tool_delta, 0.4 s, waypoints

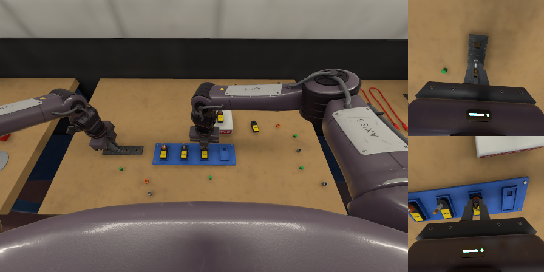R 3 643 326, 0 100 0, 100 0 -5, 13. L -396 655 328, 0 100 0, 0 0 100, 8. Base. Head 0 60. Camera 701, 0 86 50, 100 0 0

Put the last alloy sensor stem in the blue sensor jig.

R501501501500500603487 L500500500500500500492 B500500500 E501500
